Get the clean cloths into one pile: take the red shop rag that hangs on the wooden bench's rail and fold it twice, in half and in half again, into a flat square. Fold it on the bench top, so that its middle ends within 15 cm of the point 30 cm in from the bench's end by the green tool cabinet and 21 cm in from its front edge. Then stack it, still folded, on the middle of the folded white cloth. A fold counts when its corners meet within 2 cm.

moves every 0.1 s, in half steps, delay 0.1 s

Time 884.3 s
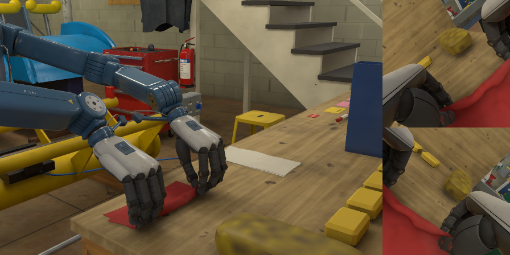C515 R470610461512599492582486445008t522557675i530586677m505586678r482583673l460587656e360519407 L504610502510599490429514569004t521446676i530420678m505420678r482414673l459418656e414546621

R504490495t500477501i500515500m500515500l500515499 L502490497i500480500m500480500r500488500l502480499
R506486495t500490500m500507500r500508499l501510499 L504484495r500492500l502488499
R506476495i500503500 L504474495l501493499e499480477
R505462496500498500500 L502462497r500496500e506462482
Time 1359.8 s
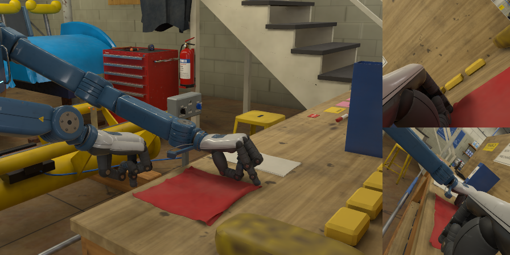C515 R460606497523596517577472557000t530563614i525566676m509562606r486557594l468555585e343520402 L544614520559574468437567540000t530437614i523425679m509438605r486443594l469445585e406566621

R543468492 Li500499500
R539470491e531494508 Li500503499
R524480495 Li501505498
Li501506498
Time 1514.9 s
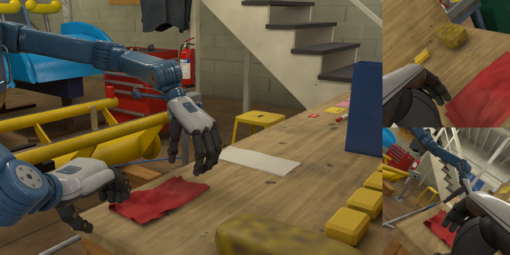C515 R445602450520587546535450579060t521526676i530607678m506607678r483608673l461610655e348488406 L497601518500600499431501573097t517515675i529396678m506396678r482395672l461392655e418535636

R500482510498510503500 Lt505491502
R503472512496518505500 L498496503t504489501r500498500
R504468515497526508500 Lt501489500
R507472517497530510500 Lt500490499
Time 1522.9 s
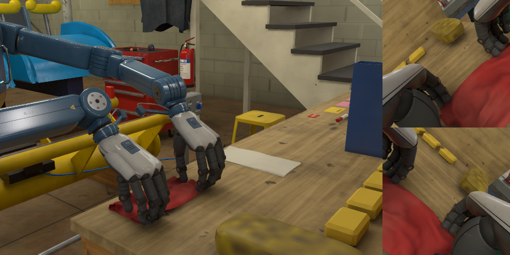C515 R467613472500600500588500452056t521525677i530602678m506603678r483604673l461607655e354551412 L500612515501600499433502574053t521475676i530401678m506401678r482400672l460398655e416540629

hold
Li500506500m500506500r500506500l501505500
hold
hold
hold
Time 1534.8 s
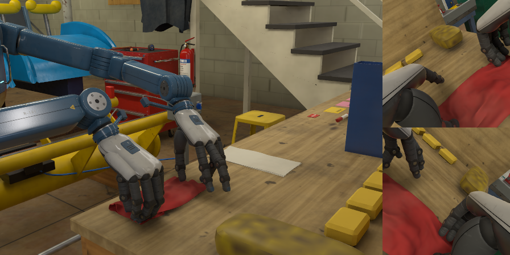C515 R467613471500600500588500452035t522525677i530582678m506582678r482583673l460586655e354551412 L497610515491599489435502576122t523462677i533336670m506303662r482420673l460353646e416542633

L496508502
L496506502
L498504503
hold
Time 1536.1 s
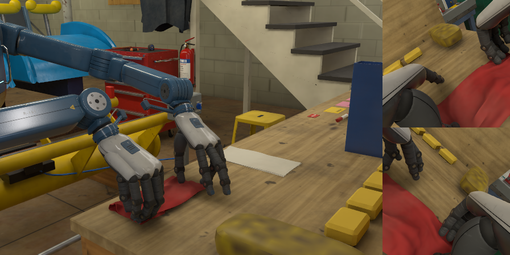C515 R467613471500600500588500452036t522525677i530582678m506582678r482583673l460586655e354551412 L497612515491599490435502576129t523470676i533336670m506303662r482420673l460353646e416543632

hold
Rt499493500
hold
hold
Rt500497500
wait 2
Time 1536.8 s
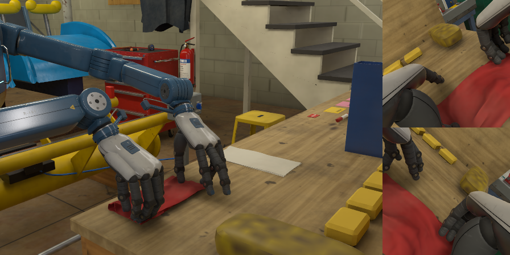C515 R467613471500600500588500452042t521519677i530582678m506582678r482583673l460586655e354551412 L497612515491599490435502576129t523470676i533336670m506303662r482420673l460353646e416543632

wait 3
Lt497519501
hold
Lt497517500
hold
hold
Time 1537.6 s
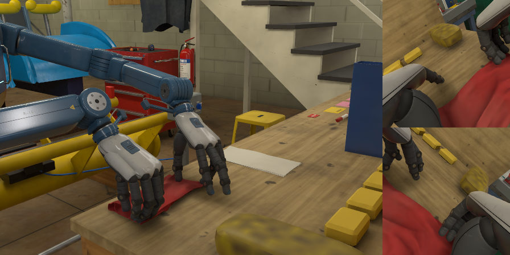C515 R467613471500600500588500452042t521518677i530582678m506582678r482583673l460586655e354551412 L497612515490599490435502576136t521485677i533336670m506303662r482420673l460353646e416543632

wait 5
Rt498489500
hold
hold
hold
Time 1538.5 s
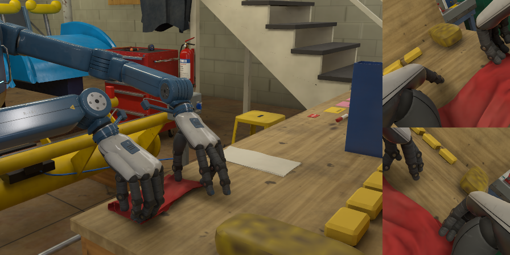C515 R467613471500600500588500452050t520511677i530582678m506582678r482583673l460586655e354551412 L497612515490599490435502576136t521486676i533336670m506303662r482420673l460353646e416543632

hold
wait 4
R498504503502500504500
R499504502504500508500
R499504502504500508500
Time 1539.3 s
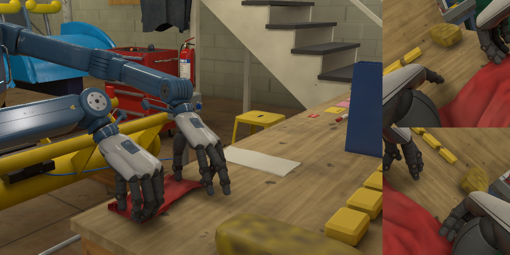C515 R467612472499600501588501452053t519508677i530582678m506582678r482583673l460586655e354551412 L497612515490599490435502576136t521486676i533336670m506303662r482420673l460353646e416543632

hold
hold
Rt500498500
Rt499494500
hold
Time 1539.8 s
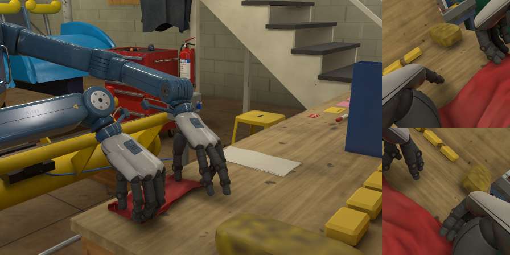C515 R468612471497600502588504452053t519507677i530582678m506582678r482583673l460586655e355551412 L497612515490599490435502576136t521486676i533336670m506303662r482420673l460353646e416543632

Rt499494500
Rt499495500
Rt499495500
Rt499495500
Rt499495499
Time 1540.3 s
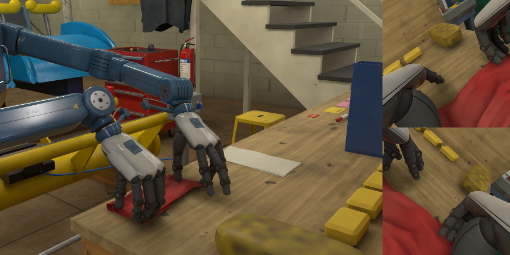C515 R468612471497600502588504452063t518497677i530582678m506582678r482583673l460586655e355551412 L497612515490599490435502576136t521486676i533336670m506303662r482420673l460353646e416543632

hold
Rt500498500
hold
hold
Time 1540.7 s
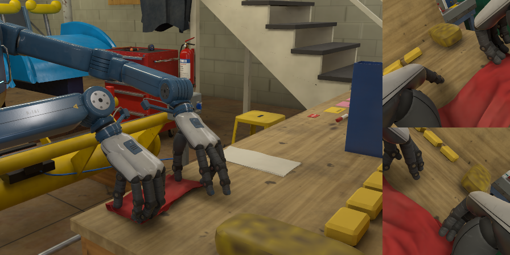C515 R468612471497600502588504452068t517493676i530582678m506582678r482583673l460586655e355551412 L497612515490599490435502576136t521486676i533336670m506303662r482420673l460353646e416543632

hold
Rt498491498
Rt498490497
Rt498490497
hold
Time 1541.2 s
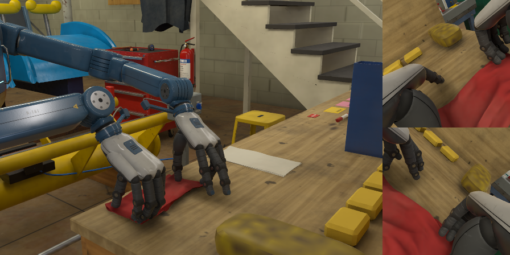C515 R468612471497600502588504452075t516486675i530582678m506582678r482583673l460586655e355551412 L497612515490599490435502576136t521486676i533336670m506303662r482420673l460353646e416543632

hold
hold
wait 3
R492506504496500495500
R492506504494500488500
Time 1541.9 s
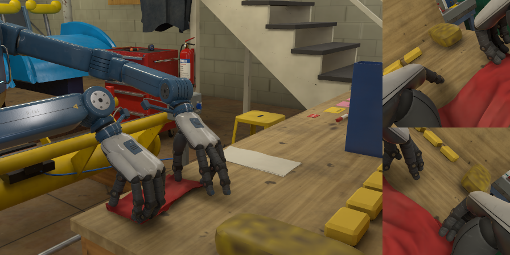C515 R468612471497600502588504452080t515481673i530582678m506582678r482583673l460586655e355551412 L497612515490599490435502576136t521486676i533336670m506303662r482420673l460353646e416543632

R492506504494500491500
hold
hold
hold
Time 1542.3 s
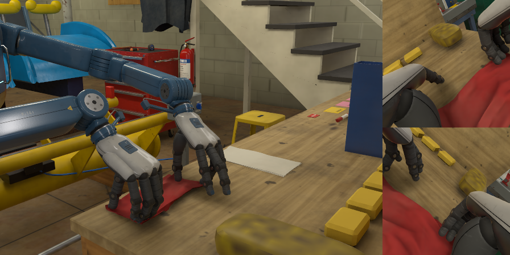C515 R467613472503600499588497452080t515481673i530582678m506582678r482583673l460586655e354551411 L497612515490599490435502576136t521486676i533336670m506303662r482420673l460353646e416543632

Rt499494498
hold
hold
hold
hold
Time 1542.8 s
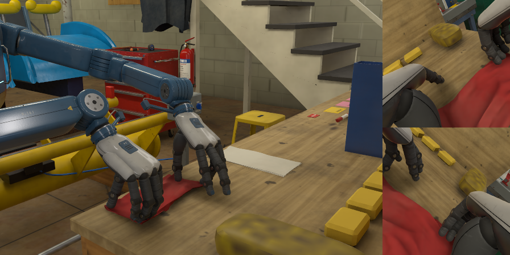C515 R467613472503600499588497452085t514475671i530582678m506582678r482583673l460586655e354551411 L497612515490599490435502576136t521486676i533336670m506303662r482420673l460353646e416543632

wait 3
R496506502498500499500 L496500505494500495500
R496506502498500496500 L496498505491498491500
R495506504498500496500 L500498503490498493500
L504500495494500495500
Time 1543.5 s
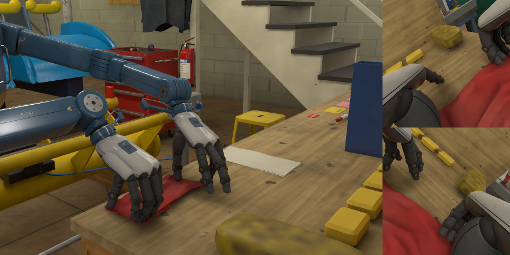C515 R467613472505600498588495452085t514475671i530581678m506582677r482583673l460586655e353551411 L497611515493599487435505575136t521487676i533336670m506303662r482420673l460353646e416544635

L507502493
R497506500500500500500 L509502491
L509502491
L509502491
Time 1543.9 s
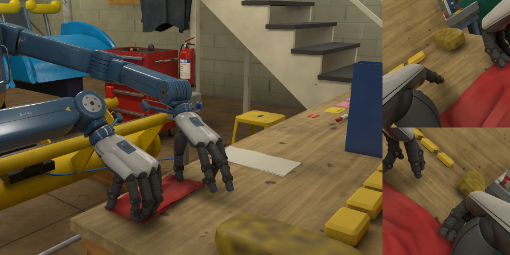C515 R467613472506600497588494452085t514475671i530581678m506582677r482583673l460586655e353551411 L499611514495599485435508575136t520490676i533336670m506303662r482420673l460353646e415545633

L509502491
L507502490
L506502492
L504502495
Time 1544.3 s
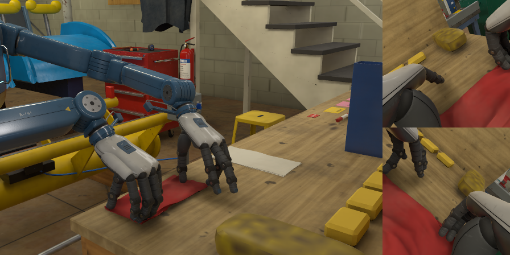C515 R467613472506600497588494452085t514475671i530581678m506582677r482583673l460586655e353551411 L501611512494599485435508575136t520491676i533336670m506303662r482420673l460353646e415544628

L501502498
hold
hold
L497502500
hold
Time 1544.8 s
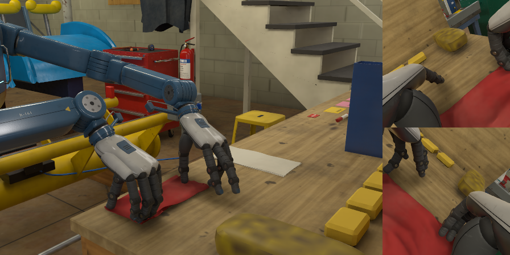C515 R467613472506600497588494452085t514475671i530581678m506582677r482583673l460586655e353551411 L502611511495599485435508575136t520491676i533336670m506303662r482420673l460353646e415544626

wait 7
L497496500
L497488500
L497478500
L496474502e504486495
L496482502
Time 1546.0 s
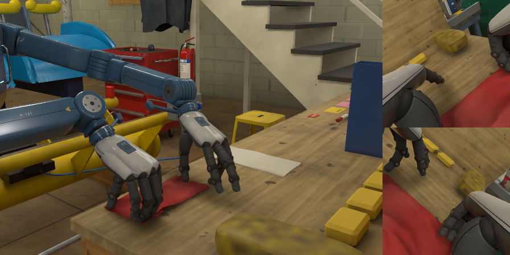C515 R467613472506600497588494452085t514475671i530581678m506582677r482583673l460586655e353551411 L503609511495599485435509575136t520489676i533336670m506303662r482420673l460353646e415544627

hold
hold
hold
Lt502481500i498509504m500510506r501495499l500507504
Lt501480500i498507503m500511507r502494499l499507504
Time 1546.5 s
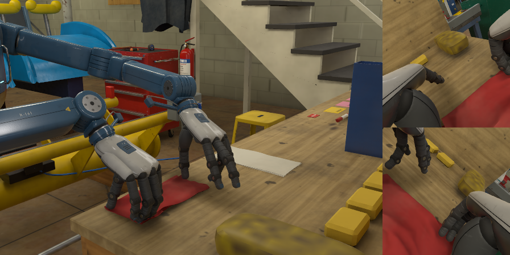C515 R467613472506600497588494452085t514475671i530581678m506582677r482583673l460586655e353551411 L502607511495599484435509575136t520489676i533336670m506303662r482420673l460353646e416542628

Lt501481500i499505502m499511507r502491502l499507504
Lt500489500m499512506r501489503l501506503
Lm499512506r500489503
Lm500512505r500491501
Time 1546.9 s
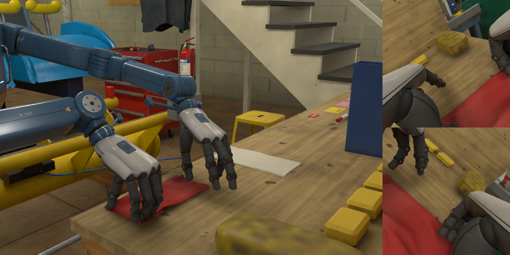C515 R467613472506600497588494452085t514475671i530581678m506582677r482583673l460586655e353551411 L502607511495599484435509575114t521467677i531348676m505317671r484410674l460362651e416542628

Li500495498m500512505r500491501
Lm500512504r500491501
Lm500512504r499491500
Li500498499m500512503r499492500
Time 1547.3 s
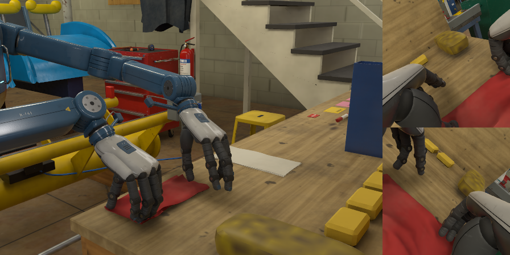C515 R467613472506600497588494452085t514475671i530581678m506582677r482583673l460586655e353551411 L502607511495599484435509575103t521464677i531346675m505333678r484398676l461366652e416542628

Lm500513503r499492500
Lm500511502r500491500
Lm500508501r500491499
Lm500506500r500492499
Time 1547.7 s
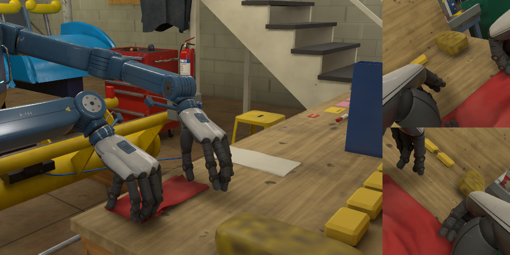C515 R467613472506600497588494452085t514475671i530581678m506582677r482583673l460586655e353551411 L502607511495599484435509575094t521464677i531348676m505349681r483387676l461366652e416542628

Lm500505500r500492499
Lm500504499r499491499
Lm500504499r499491499
Lt500525500i499504502m501496497r499498498l500501501
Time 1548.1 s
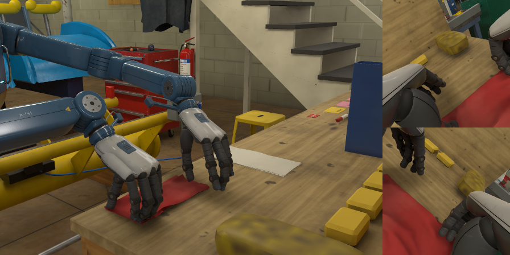C515 R467613472506600497588494452085t514475671i530581678m506582677r482583673l460586655e353551411 L502607511495599484435509575091t521464677i531348676m505356681r483376675l461366652e416542628

L493494507504498498500i499508502m501499497l500504502
L486490512510496497500i499511502m500502498l500505502
L483488517518496496500i500510501m500508499r500503500l500507502
L479488519522494494500i500510500m500510500
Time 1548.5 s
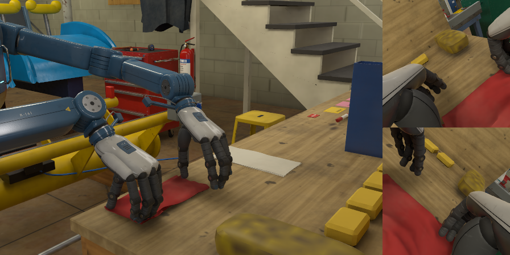C515 R467613472506600497588494452085t514475671i530581678m506582677r482583673l460586655e353551411 L501606512497599488434507574109t521487677i530357678m506356678r482374673l461369653e416540630

L483490513516496494500i500510500m500511500
L490498507508498499500i500510500m500511500
L495504504504500501500i500510500m500511500
L496506502t501498500i500501500m500499500r500497500l500497500
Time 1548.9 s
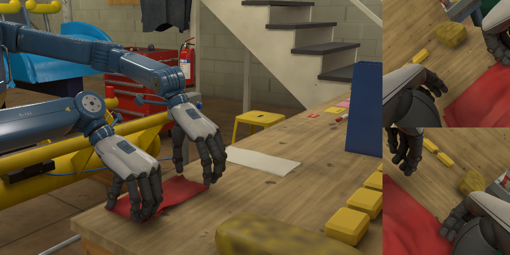C515 R467613472506600497588494452086t514475671i530581678m506582677r482583673l460586655e353551411 L499605515500600499431501572098t521489677i529370678m506369678r482377673l461374655e417535631

L496504502t501489500i500503500m500501500r500499500l500498500
L498502503t500501500m500503500r500501500l500501500
Lt500498500m500503500
L497498500t500506500i500503500m500504500
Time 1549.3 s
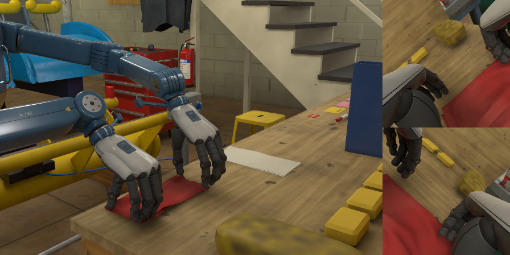C515 R467613472506600497588494452086t514475671i530581678m506582677r482583673l460586655e353551411 L499607515500600500431500573087t522483677i529375678m506374678r482376673l461373655e417536630

hold
hold
hold
Lt500501500
hold
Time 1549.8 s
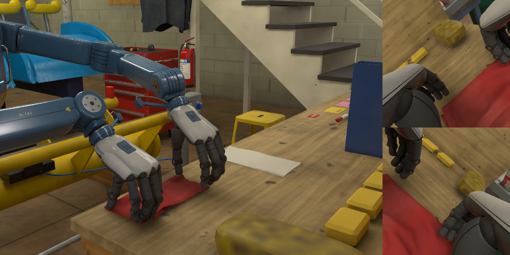C515 R467613472506600497588494452086t514475671i530581678m506582677r482583673l460586655e353551411 L499607515500600500431500573090t521489677i529378678m506377678r482377673l461375655e417536630

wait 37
Lt500497500m500504500l500501501
Lt501492500
Lt501492500l500500501
hold
Ll500498499
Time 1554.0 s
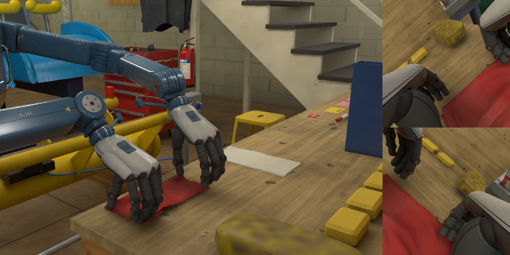C515 R467613472506600497588494452086t514475671i530581678m506582677r482583673l460586655e353551411 L499607515500600500431500573081t522482677i529378678m506381678r482377673l461374655e417536630

Ll499496499
Ll499496499
hold
Ll499496499
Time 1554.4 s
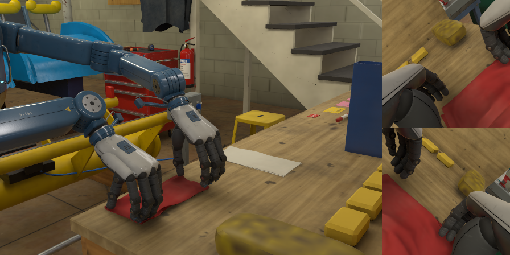C515 R467613472506600497588494452086t514475671i530581678m506582677r482583673l460586655e353551411 L499607515500600500431500573080t522481677i529378678m506381678r482377673l460373655e417536630

Ll500498499
Ll500498499
Ll500497499
Ll499496499
hold
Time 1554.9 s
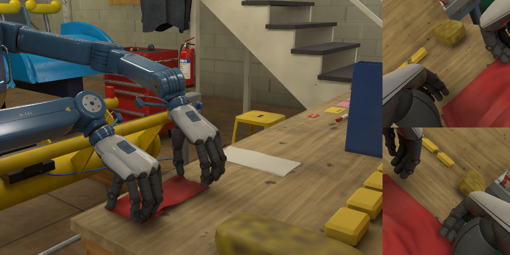C515 R467613472506600497588494452086t514475671i530581678m506582677r482583673l460586655e353551411 L499607515500600500431500573080t522481677i529378678m506381678r482377673l461374655e417536630

hold
L498502503l500501500
L498508503
L499514502l501503501
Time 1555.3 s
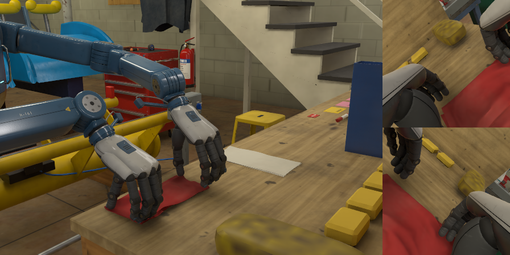C515 R467613472506600497588494452086t514475671i530581678m506582677r482583673l460586655e353551411 L499607515500600500431500573080t522481677i529378678m506381678r482377673l460371654e417536630

L497518500
L497518500
L498516503l500501500
L498510503l500499499
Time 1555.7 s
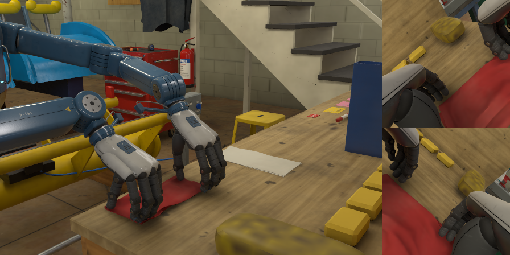C515 R467613472506600497588494452086t514475671i530581678m506582677r482583673l460586655e353551411 L499611515500600500431500573080t522481677i529378678m506381678r482377673l461373655e417538629

Ll500499500
Ll501500500
Ll500501501
hold
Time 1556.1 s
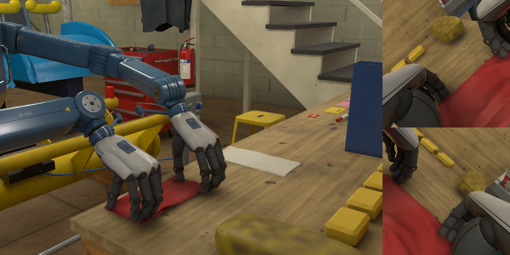C515 R467613472506600497588494452086t514475671i530581678m506582677r482583673l460586655e353551411 L499612515499600500431500573080t522481677i529378678m506381678r482377673l461373655e416539629

Lm499501500
L499502502500500500500
L499504502502500501500l500499500
L499504502502500501500
Lm500499501l500498499
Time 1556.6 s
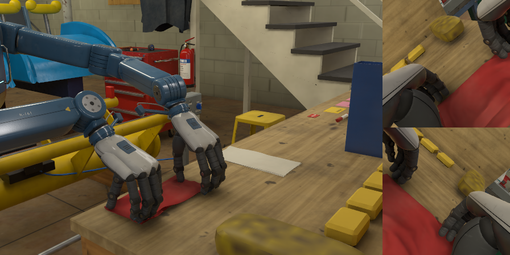C515 R467613472506600497588494452086t514475671i530581678m506582677r482583673l460586655e353551411 L499612515499600501432499573080t522481677i529378678m505382677r482377673l461374655e416539628

Li501499500m501498501l499496499
Lm501497502l499496499
Li501500500m501499502r500502500
L496504502i500511500m500506502r499511500l494497499
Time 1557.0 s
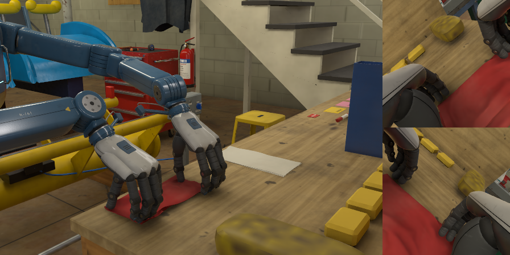C515 R467613472506600497588494452086t514475671i530581678m506582677r482583673l460586655e353551411 L499612515499600501431499573080t523481677i530378678m506382678r482377673l460373655e416539628

Ll495500500
Li500510500r500510500l496502501
Li500509500r501509500l500504501
Li500508500r501509500
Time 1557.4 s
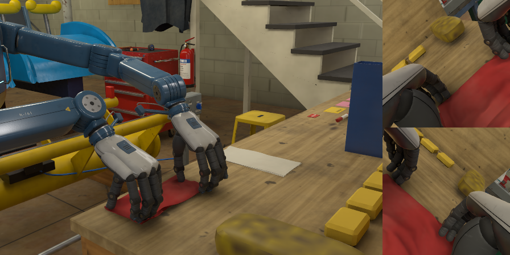C515 R467613472506600497588494452086t514475671i530581678m506582677r482583673l460586655e353551411 L499612515500600500431500573073t523481677i530388678m506384679r481388673l455371654e416538628

Li499507500l501500500
Ll501503500
hold
Ll500502500
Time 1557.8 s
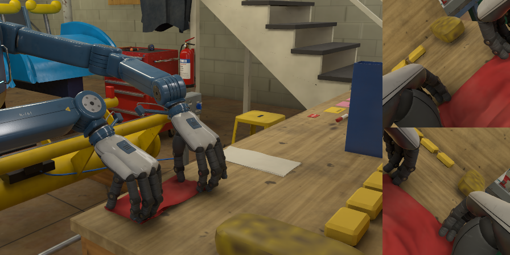C515 R467613472506600497588494452086t514475671i530581678m506582677r482583673l460586655e353551411 L499612515500600500432500573068t522481677i530397678m506385679r482397673l456374655e416539628

Ll501505501
Ll502506501
Ll502505501
Ll501503500
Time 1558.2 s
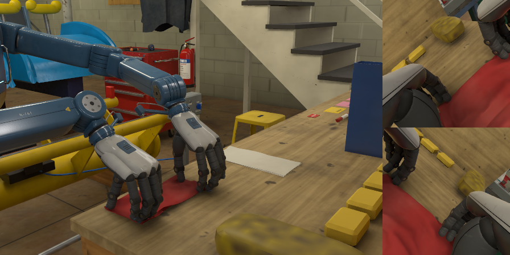C515 R467613472506600497588494452086t514475671i530581678m506582677r482583673l460586655e353551411 L499612515500600500432500573068t522481677i529398678m506385679r482397673l457381656e416539628

hold
L495504506500500500500l500502500
Ll501503500
hold
